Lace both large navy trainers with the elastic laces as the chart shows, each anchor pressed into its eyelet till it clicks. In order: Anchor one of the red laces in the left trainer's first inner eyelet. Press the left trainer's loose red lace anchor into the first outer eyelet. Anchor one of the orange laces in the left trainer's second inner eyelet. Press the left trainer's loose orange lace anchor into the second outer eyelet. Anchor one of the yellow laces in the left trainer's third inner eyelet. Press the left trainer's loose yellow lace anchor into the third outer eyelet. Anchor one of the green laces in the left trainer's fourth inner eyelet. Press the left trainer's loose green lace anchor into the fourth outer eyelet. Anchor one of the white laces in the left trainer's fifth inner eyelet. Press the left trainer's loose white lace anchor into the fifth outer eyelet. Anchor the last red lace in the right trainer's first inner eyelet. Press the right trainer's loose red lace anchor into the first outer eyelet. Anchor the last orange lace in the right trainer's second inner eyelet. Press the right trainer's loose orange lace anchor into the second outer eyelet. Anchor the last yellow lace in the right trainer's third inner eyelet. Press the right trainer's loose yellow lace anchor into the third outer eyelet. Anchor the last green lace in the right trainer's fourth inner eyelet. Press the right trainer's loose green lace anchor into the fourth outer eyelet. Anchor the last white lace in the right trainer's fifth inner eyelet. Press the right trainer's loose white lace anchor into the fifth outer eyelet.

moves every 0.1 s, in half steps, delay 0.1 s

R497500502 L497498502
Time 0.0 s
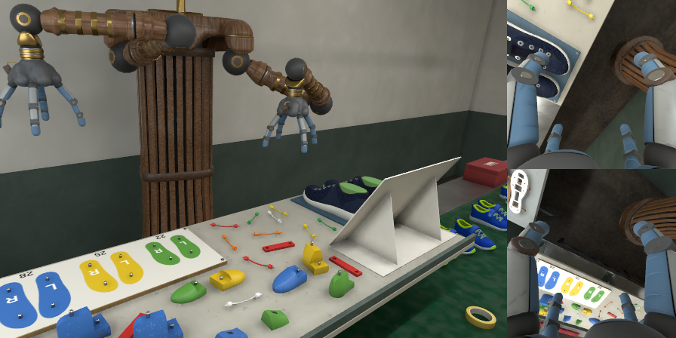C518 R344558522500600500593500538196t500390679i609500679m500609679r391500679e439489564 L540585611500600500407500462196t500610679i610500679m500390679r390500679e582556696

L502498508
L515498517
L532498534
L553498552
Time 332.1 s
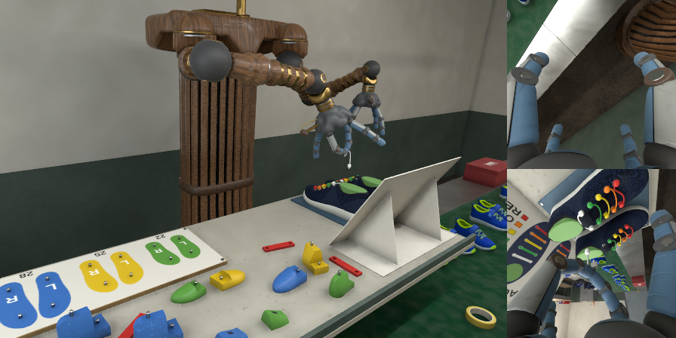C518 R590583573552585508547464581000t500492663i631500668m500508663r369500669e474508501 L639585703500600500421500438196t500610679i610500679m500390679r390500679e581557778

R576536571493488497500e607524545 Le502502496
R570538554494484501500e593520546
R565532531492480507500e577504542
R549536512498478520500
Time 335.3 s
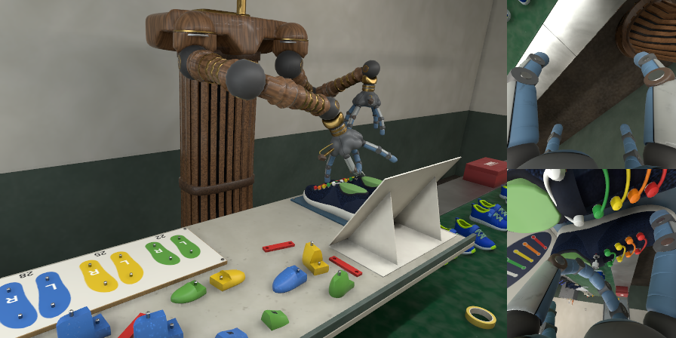C518 R605605583553584508528473592000t500493663i631500668m500508663r369500669e494519508 L639585703500600500421500438196t500610679i610500679m500390679r390500679e581557778

R496504500
R496504500
R493502500
R490500499
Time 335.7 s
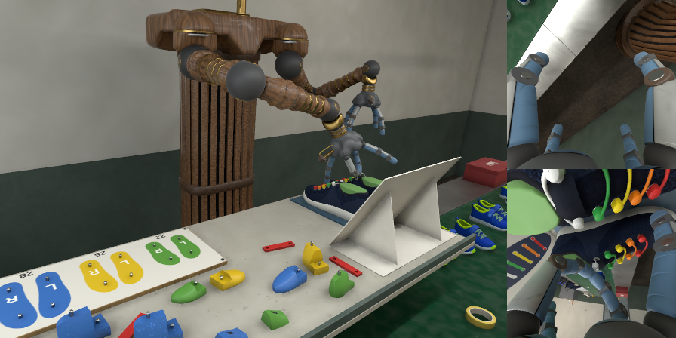C518 R605606583553584508528473592000t500493663i631500668m500508663r369500669e493520508 L639585703500600500421500438196t500610679i610500679m500390679r390500679e581557778

R489500497
R489502497
R489502497
R490502499
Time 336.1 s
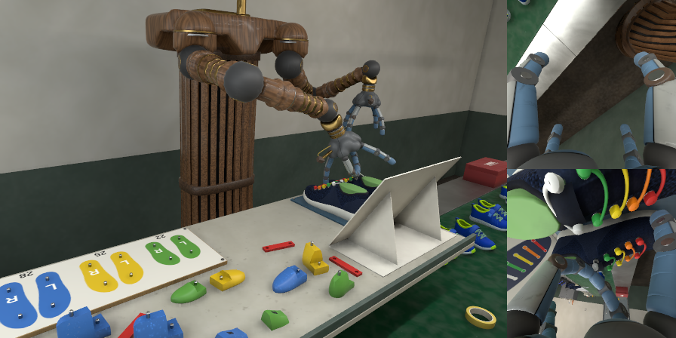C518 R603607583553584508528473592000t500493663i631500668m500508663r369500669e492521507 L639585703500600500421500438196t500610679i610500679m500390679r390500679e581557778

R492502498
hold
R498498501
R501496502
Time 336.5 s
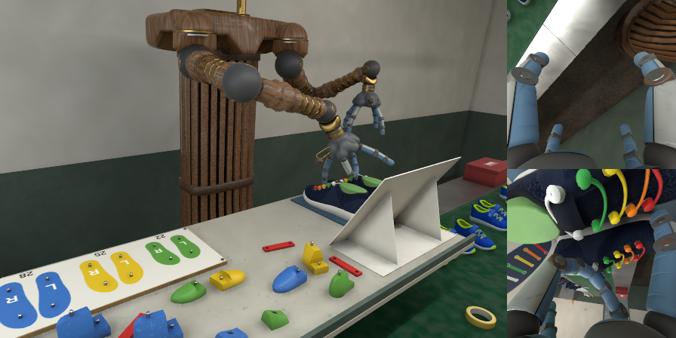C518 R602608582554584508528473592000t500493663i631500668m500508663r369500669e491521507 L639585703500600500421500438196t500610679i610500679m500390679r390500679e581557778

hold
hold
hold
R498494501
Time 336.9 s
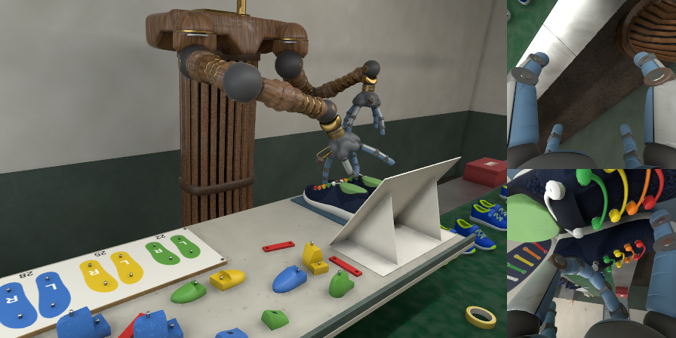C518 R602607583553584508528473592000t500493663i631500668m500508663r369500669e491521507 L639585703500600500421500438196t500610679i610500679m500390679r390500679e581557778

R499492503
R502490503
R504492502
R504496502
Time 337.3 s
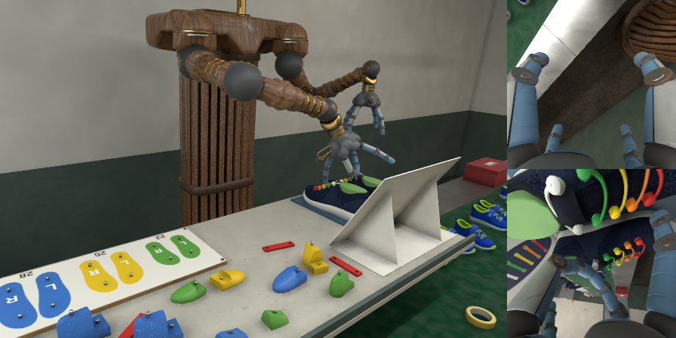C518 R603606583553584508528473592000t500493663i631500668m500508663r369500669e492520507 L639585703500600500421500438196t500610679i610500679m500390679r390500679e581557778

R501500502
R498500501
hold
hold
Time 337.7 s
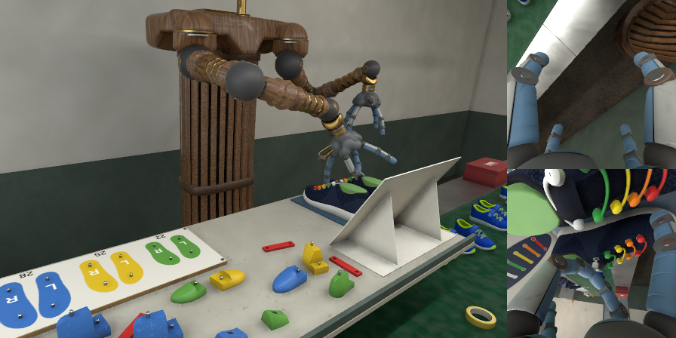C518 R604606583553584508528473592000t500493663i631500668m500508663r369500669e493520508 L639585703500600500421500438196t500610679i610500679m500390679r390500679e581557778

hold
hold
hold
hold
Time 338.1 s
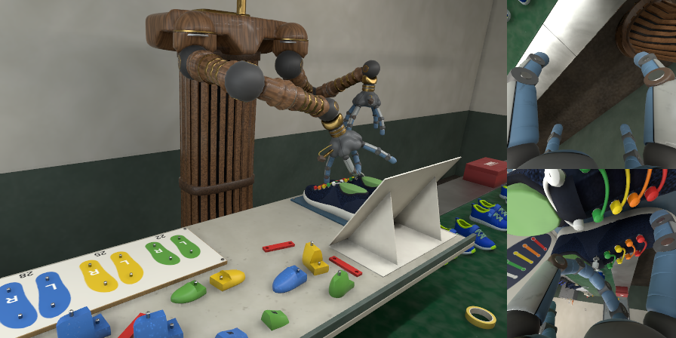C518 R604606583553584508528473592000t500493663i631500668m500508663r369500669e493520508 L639585703500600500421500438196t500610679i610500679m500390679r390500679e581557778

hold
hold
hold
hold
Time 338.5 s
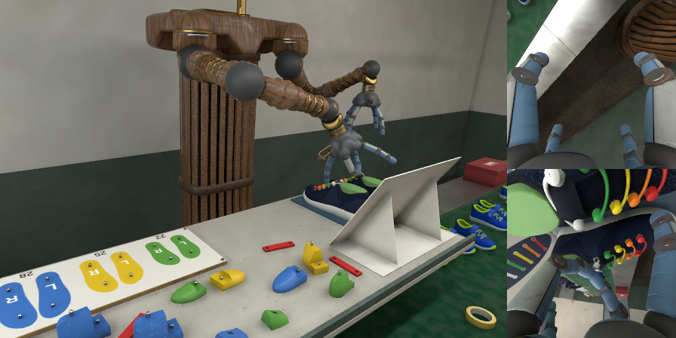C518 R604606583553584508528473592000t500493663i631500668m500508663r369500669e493520508 L639585703500600500421500438196t500610679i610500679m500390679r390500679e581557778

hold
hold
hold
hold
